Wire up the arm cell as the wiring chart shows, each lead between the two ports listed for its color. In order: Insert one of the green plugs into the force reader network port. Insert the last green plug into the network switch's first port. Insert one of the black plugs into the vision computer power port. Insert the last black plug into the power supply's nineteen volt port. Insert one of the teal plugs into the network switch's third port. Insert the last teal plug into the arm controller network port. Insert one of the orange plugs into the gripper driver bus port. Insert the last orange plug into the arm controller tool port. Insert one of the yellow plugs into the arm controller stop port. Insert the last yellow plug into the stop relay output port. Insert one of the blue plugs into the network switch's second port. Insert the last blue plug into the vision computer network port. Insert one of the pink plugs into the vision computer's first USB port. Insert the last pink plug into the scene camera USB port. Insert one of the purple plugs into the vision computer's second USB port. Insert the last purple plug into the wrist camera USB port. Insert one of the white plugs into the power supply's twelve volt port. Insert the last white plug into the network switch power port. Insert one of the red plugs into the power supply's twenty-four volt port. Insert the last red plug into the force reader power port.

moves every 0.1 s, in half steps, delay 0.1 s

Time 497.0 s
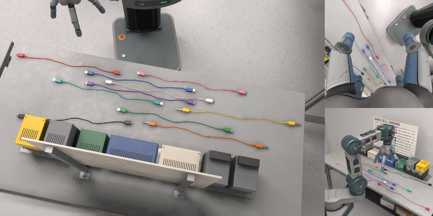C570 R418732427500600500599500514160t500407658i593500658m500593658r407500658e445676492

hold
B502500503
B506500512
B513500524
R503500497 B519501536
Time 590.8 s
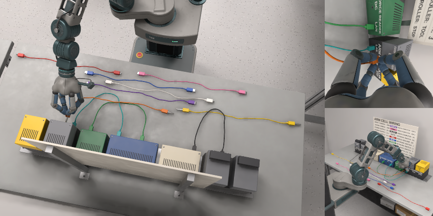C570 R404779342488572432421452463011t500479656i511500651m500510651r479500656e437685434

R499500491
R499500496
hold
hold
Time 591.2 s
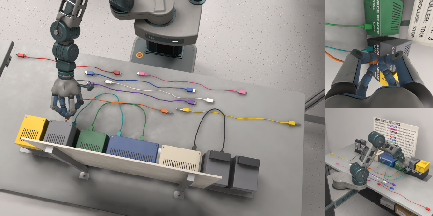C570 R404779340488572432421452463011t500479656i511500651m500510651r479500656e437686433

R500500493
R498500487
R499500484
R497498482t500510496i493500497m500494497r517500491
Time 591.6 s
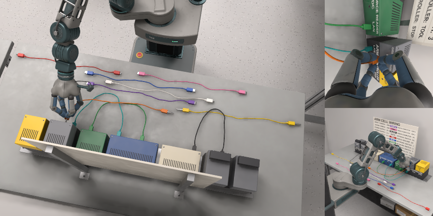C570 R403780339488573432421452463011t500479656i511500651m500510651r479500656e436686432

R497498478t500513494i490500494m500490494r521500488
R498502480t500515492i486500491m500487491r525500485
R497500478t500518491i483500489m500483489r528500483
R496500473t500520489i480500486m500481486r531500480
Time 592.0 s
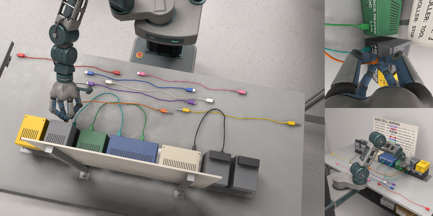C570 R403780337488573433421452462010t500480655i510500651m500509651r480500655e436687430

R497500471t500522488i478500484m500478484r534500477
R496500473t500523487
R498500480
R499500484t500522487
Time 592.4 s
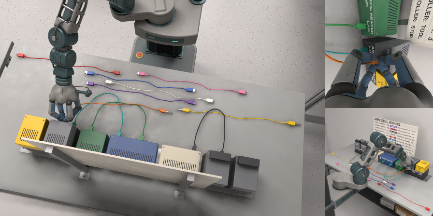C570 R402780334488573433421452462009t500480655i509500651m500508651r480500655e436688428

R500498490
R502498496
R503498501
R502498503
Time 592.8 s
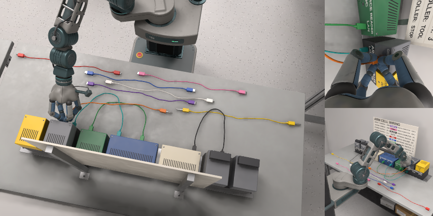C570 R402780334488573433421452462009t500481655i509500651m500508651r480500655e436687429

hold
R504498502
hold
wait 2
R503500501t500512494i488500492m500489492r518500490
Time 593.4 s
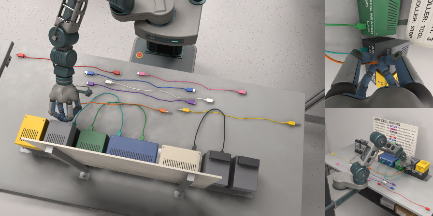C570 R403779335488572432421451463009t500481655i509500651m500508651r480500655e436687429

R502500499t500501500i501500500m500501500r499500500
R501500497t500498500i502500500m500502500r498500500
Rt500496500i504500500m500503500r497500500
R501502502t500496500i503500500m500503500r497500500
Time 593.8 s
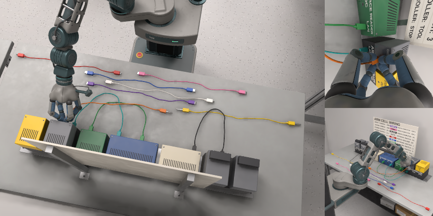C570 R402779334488572432421451463015t500478656i512500651m500511651r477500656e436687429

R502502506t500497500
R504500512i502500500
R504496519t500500499
R508486529500492500500t500501500i504500501m500504501
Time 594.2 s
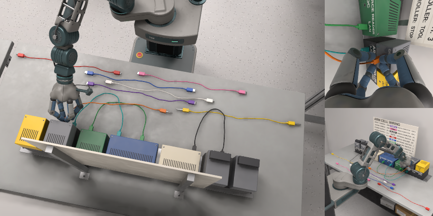C570 R403779337488572432421451463019t500475655i515500651m500513651r475500656e436687430

R512474535500482500500t500498501i508500503m500510503r498500500
R524472542500474500500t500497502i511500505m500512505r497500501
R536476545500468500500t500496501i510500504m500511504
R550486544500464500500t500497501i507500503m500507503r498500501
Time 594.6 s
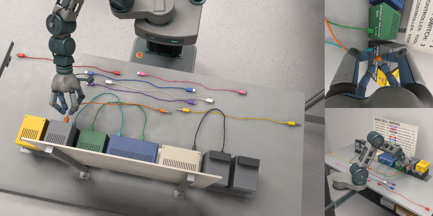C570 R409774345499572431429451449033t500473657i525500655m500524656r472500656e436684440

R559494539499462498500i504500502m500505502r498500501
R569504533499460498500i503500501
R575510528499460498500
R581514522499462498500
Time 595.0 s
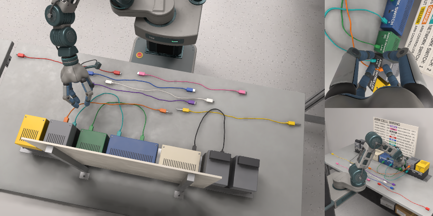C570 R423774353519572433446450432039t500471657i529500657m500529657r471500657e436683444

R586518516499462498500
R592518510499460498500
R596520504499460498500
R596520502499462498500
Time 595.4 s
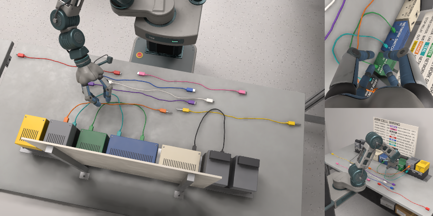C570 R444778356538571440467450420039t500471657i529500657m500529657r471500657e436684441

R595520500499462498500e506512467
R594518498500462500500e508518463
R587518499500462500500
R582518499501462497500
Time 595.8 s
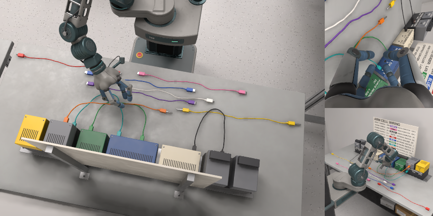C570 R464782356553571453491450414039t500471657i529500657m500529657r471500657e438687433

R578518500501464497500
R574520502499464498500
R570524503499462498500
R564530502499464498500
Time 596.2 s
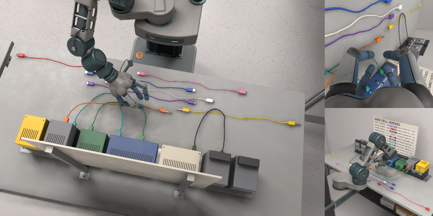C570 R481787357565570470515449415039t500471657i529500657m500529657r471500657e440692422

R558534499500470500500
R548536496500476500500
R535534495500482500500
R518522497
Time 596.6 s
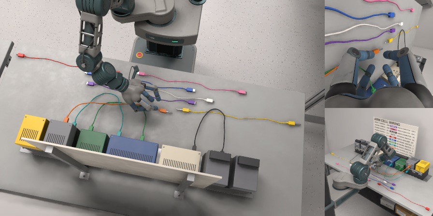C570 R492794356570569483531449420039t500471657i529500657m500529657r471500657e443698410

R506508501500498500500
hold
hold
hold
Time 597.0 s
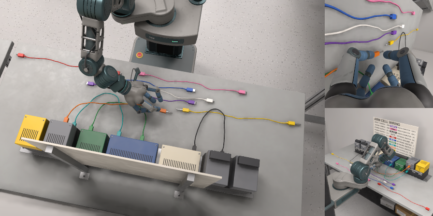C570 R492795357570569484532449420039t500471657i529500657m500529657r471500657e443698409

hold
R509504496
R520510494
R530516491
R532518490500502500500
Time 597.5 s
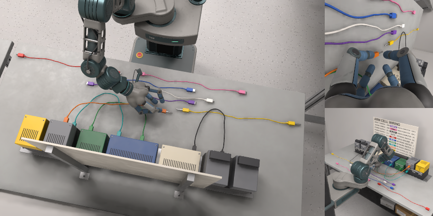C570 R496797355570569483531449420039t500471657i529500657m500529657r471500657e445699407

R529520492
R521522495
R512520496
R506514498
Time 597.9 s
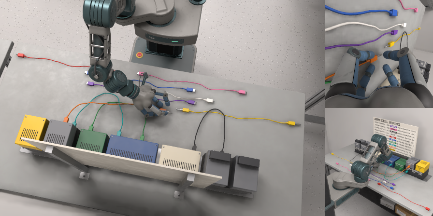C570 R501802354570569483531449419039t500471657i529500657m500529657r471500657e448702403

R502506499
hold
hold
Rt500504500i496500500m500495500r504500500
hold
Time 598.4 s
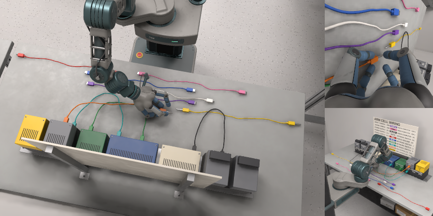C570 R501803354570569483531449420037t500472657i529500657m500528658r472500657e448702403

Rm500495500
Rt500504500i496500500m500495500r504500500
Rt500504500i496500500m500496500r504500500
Ri496500500
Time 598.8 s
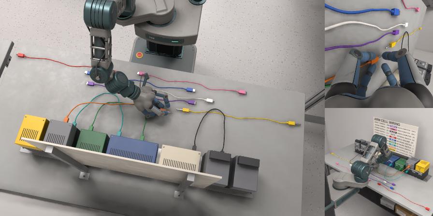C570 R501803354570569483531449420026t500477657i524500657m500522658r476500657e448702403

Rt500504498i494500497m500493497r506500497
Rt500513493i480500489m500479488r521500489
Rt500521488i470500481m500468479r533500480
Rt500520488i474500482r532500479
